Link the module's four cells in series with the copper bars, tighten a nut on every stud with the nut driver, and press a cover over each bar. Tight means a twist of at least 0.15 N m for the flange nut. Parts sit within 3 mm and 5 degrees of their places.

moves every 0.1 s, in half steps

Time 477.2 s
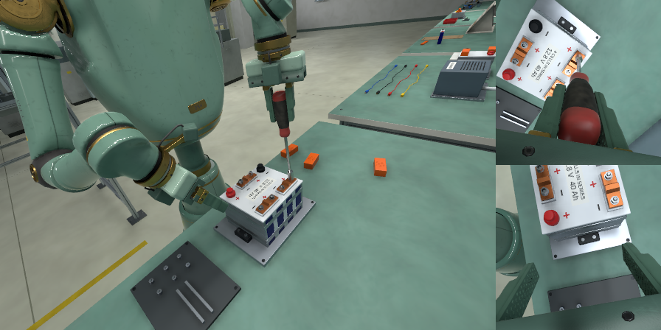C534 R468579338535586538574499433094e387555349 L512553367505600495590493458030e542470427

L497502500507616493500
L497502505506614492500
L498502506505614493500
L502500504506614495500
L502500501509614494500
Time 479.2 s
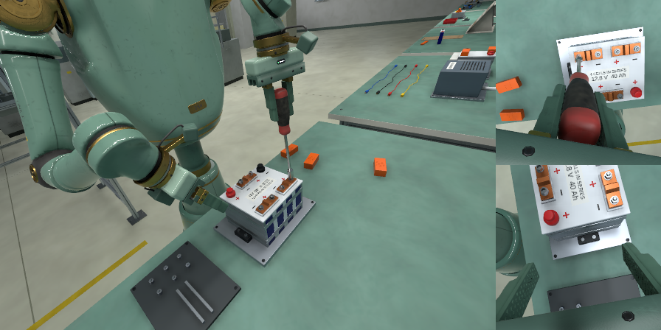C534 R468579338535586538574499433094e387555349 L512552369506600495412503453030e538460426

L497496500498446503500
L496498502495420504500
L496498499494402505500
L498500499493394507500
L498500499493390507500
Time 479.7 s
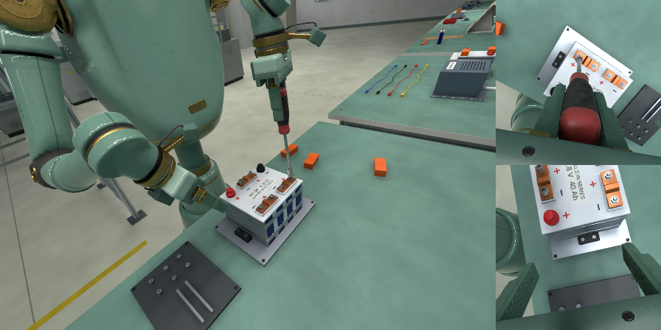C534 R468579338535586538574499433094e387555349 L511552369506600495472497404030e539462426

L498500496494390505500
L498498496494390505500
L498498496494392505500
L501498498493390507500
L503498500493390507500
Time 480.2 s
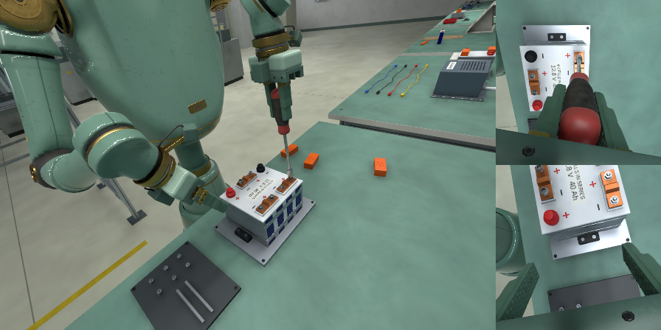C534 R468579338535586538574499433094e387555349 L511552368505600495565493425030e541466427

L503498500493390507500
L501498498494390505500
L501500498494390505500
L502500501494390505500
L502498501494390505500
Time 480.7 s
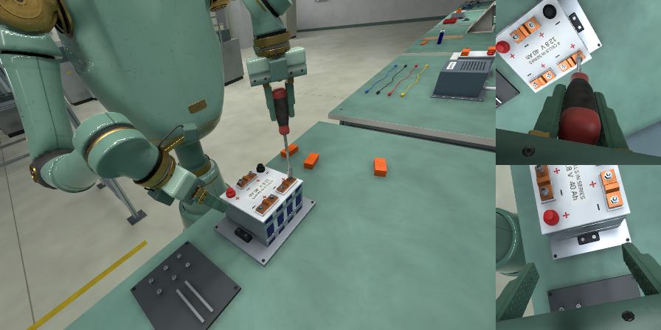C534 R468579338535586538574499433094e387555349 L512552367505600494599496514030e543471428

L502498501494390505500
L502498504493390507500e505516506
L502500504493390507500
L502498501494392505500
L503500502495392507500
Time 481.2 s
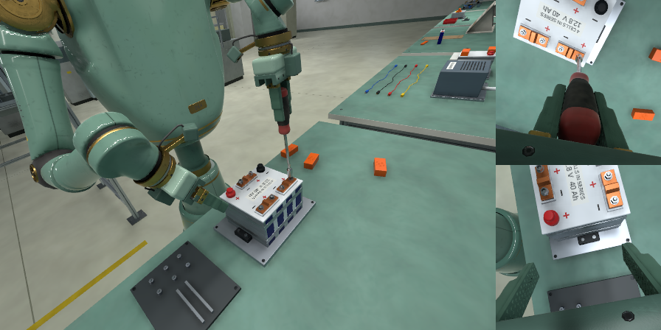C534 R468579338535586538574499433094e387555349 L513551367506600494543503590030e545476430

L500498503494390505500
L498500503494390505500
L498500503494390505500
L501500506493390507500
L498498506493394507500
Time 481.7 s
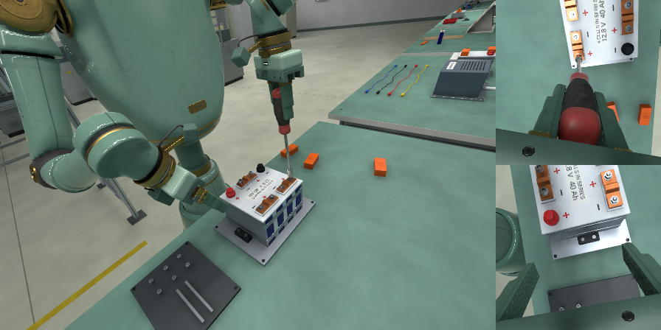C534 R468579338535586538574499433094e387555349 L513552368506600494448509585030e546483432

L500498503495408507500
L499498502497428505500
L499500502498458503500
hold
L500498500500498500500
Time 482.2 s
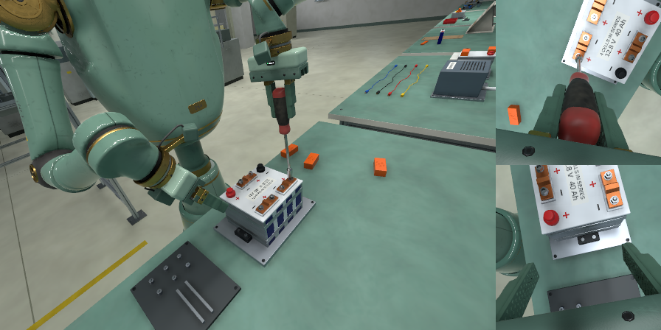C534 R468579338535586538574499433094e387555349 L513552369506600494416508554030e546488434

L500498500
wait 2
L500502500
L500504500
hold
L501502498
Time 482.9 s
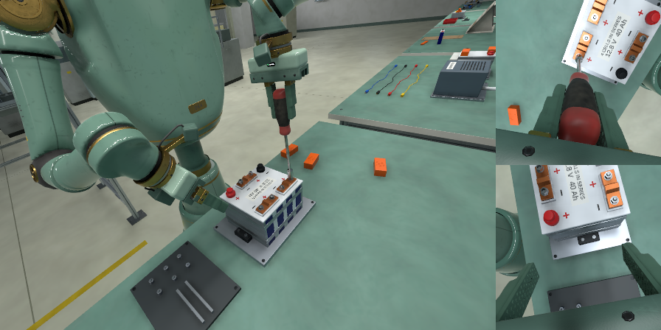C534 R468579338535586538574499433094e387555349 L513552368506600494417508554030e546488433

hold
L501502498
L502502497
L501504496500510497500
L502502497500520497500
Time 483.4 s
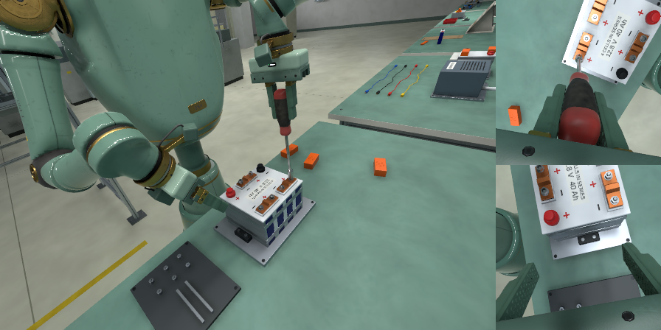C534 R468579338535586538574499433094e387555349 L513553368506600495418508556030e546488433

L503500500500534497500
L504498501500544497500
L503500500501554496500
L501502498502564494500
L502504494505584493500
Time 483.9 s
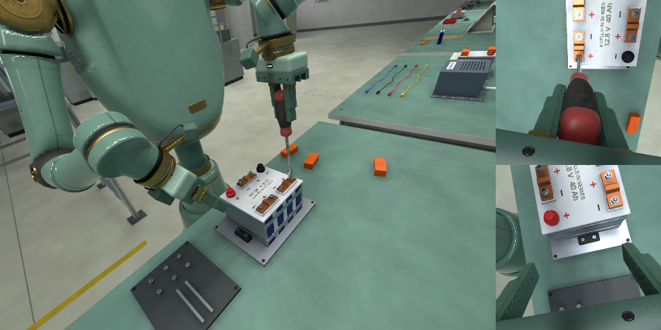C534 R468579338535586538574499433094e387555349 L514553368505600494449508586030e546486433

L499502494506602492500
L496502499504610491500
L497502500503610492500
L500502500505612493500
L498502496507612493500
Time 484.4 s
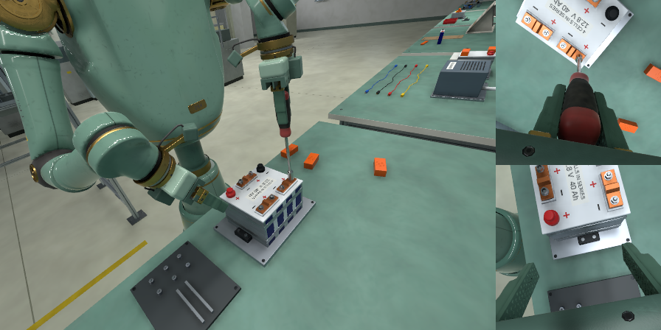C534 R468579338535586538574499433094e387555349 L513553367505600494532504595030e545479431

L497502500506612492500
L496502499506612492500
L497502500506612492500
L498502499507612493500
L498504499507610493500
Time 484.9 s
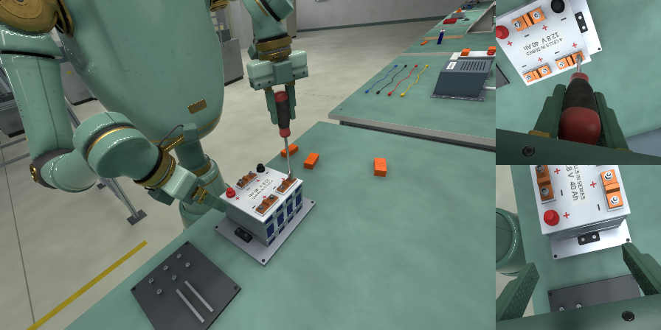C534 R468579338535586538574499433094e387555349 L512553367505600494599496513030e543473428

L498502499507610493500
L499502504505612493500
L499502504505612493500
L498502503506612492500
L498502503506612492500
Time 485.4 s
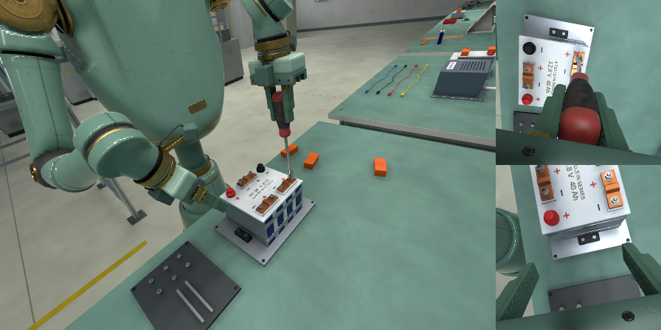C534 R468579338535586538574499433094e387555349 L511553367505600495563493423030e541468427

L500502500507612493500
L502502501507612493500
L499502504506612492500
L502502504505612493500
L504502505505612493500
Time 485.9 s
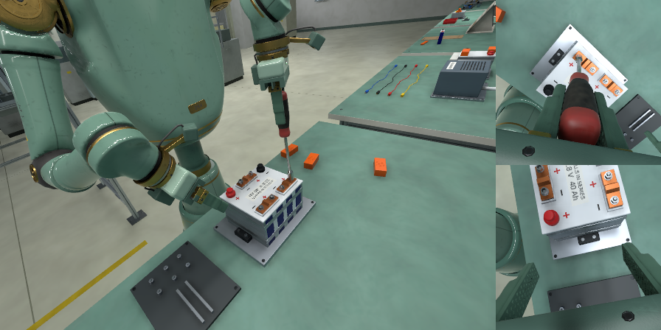C534 R468579338535586538574499433094e387555349 L512553368506600495468497405030e540464426

L503502500507612493500
L502502501506612492500
L502502501506610492500
L502502501505594493500
L503502500503574495500
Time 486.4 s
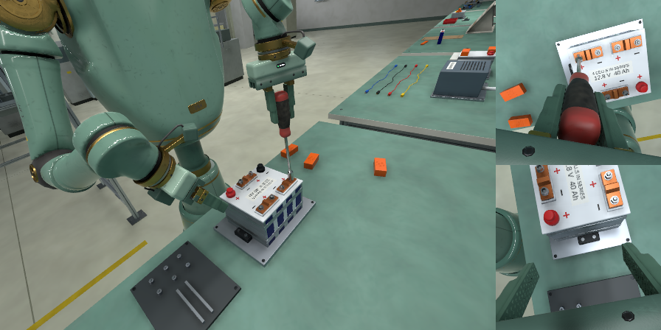C534 R468579338535586538574499433094e387555349 L512553369506600495404504472030e538461425

L501502498502542497500
L501502498501516498500
hold
hold
L502494501499492502500
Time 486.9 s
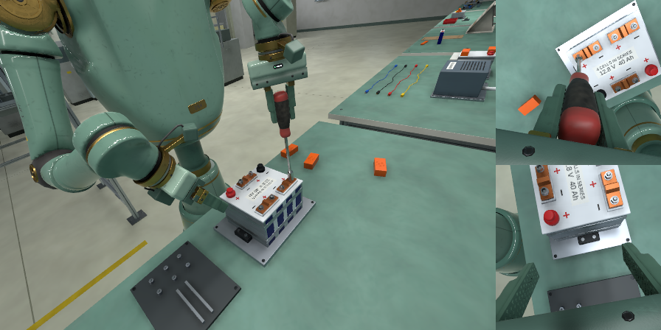C534 R468579338535586538574499433094e387555349 L513553368506600495401506492030e538460425

L500492503497484500500
L497490500498486499500
L497490500498490499500
L498492499499472502500
L498496499498446503500
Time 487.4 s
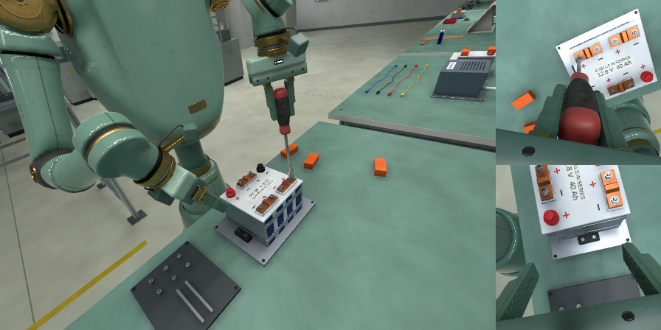C534 R468579338535586538574499433094e387555349 L512552368506600495403505476030e538459426

L496500502495420504500
L497498500494402505500
L497498500493392507500
L497498500493390507500
L497500500493390507500
